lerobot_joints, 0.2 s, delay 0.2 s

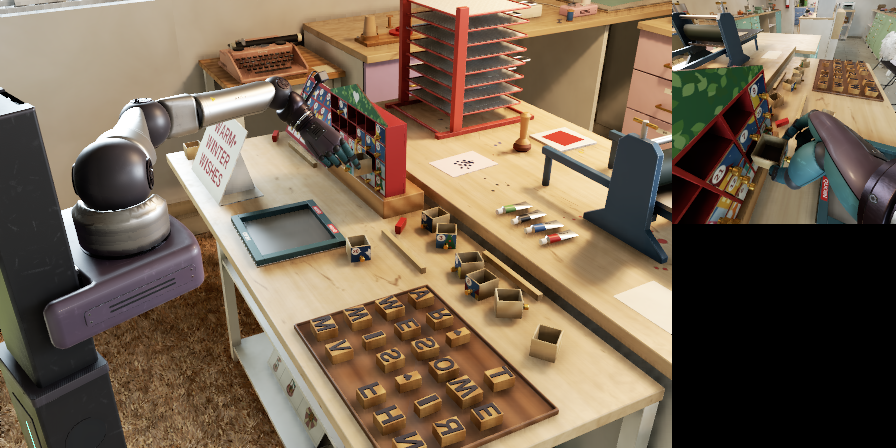R joints -55 97 -90 51 46 74 133, 705 162 127, 57 -18 -80, -30 -95 0, 25, tips 15 19 124, 16 73 125, 7 45 63, -10 43 56, -22 42 51. Torso joints 751. Base. Camera -316 -928 788, 58 65 -49, 74 -67 -3
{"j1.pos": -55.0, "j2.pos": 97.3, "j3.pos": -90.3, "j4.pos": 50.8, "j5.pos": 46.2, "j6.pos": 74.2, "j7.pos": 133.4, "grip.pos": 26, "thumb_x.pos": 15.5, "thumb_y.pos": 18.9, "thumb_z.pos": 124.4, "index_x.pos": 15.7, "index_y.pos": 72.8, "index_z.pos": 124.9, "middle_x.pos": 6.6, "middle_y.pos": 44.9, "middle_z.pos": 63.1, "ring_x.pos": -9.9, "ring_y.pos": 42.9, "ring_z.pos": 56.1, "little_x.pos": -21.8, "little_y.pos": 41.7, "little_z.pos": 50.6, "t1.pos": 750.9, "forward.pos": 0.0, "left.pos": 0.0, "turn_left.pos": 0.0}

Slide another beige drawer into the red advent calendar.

{"j1.pos": -55.1, "j2.pos": 97.1, "j3.pos": -90.2, "j4.pos": 51.8, "j5.pos": 46.6, "j6.pos": 72.3, "j7.pos": 132.9, "grip.pos": 10, "thumb_x.pos": 16.5, "thumb_y.pos": 29.9, "thumb_z.pos": 122.8, "index_x.pos": 16.5, "index_y.pos": 62.0, "index_z.pos": 123.0, "middle_x.pos": 6.6, "middle_y.pos": 44.9, "middle_z.pos": 63.0, "ring_x.pos": -10.0, "ring_y.pos": 43.1, "ring_z.pos": 56.0, "little_x.pos": -21.0, "little_y.pos": 40.9, "little_z.pos": 51.2, "t1.pos": 750.9, "forward.pos": 0.0, "left.pos": 0.0, "turn_left.pos": 0.0}
